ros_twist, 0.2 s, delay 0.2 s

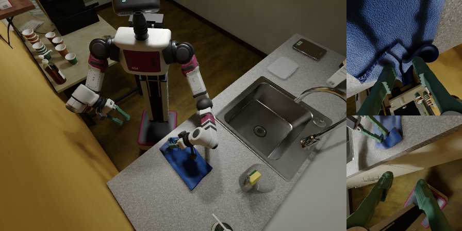R 401 -68 1076, 14 65 -75, 22 -76 -61, 38. L 458 189 954, -13 -55 -83, 73 -61 30, 30. Camera 786 197 1791, -51 -3 -86, -7 100 1

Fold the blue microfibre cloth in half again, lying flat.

right_twist: {linear: {x: 0.000, y: 0.000, z: 0.000}, angular: {x: 0.00, y: 0.00, z: 0.00}}
right_gripper: {position: 0.038}
left_twist: {linear: {x: 0.063, y: 0.053, z: 0.141}, angular: {x: 0.21, y: -0.32, z: 0.16}}
left_gripper: {position: 0.040}
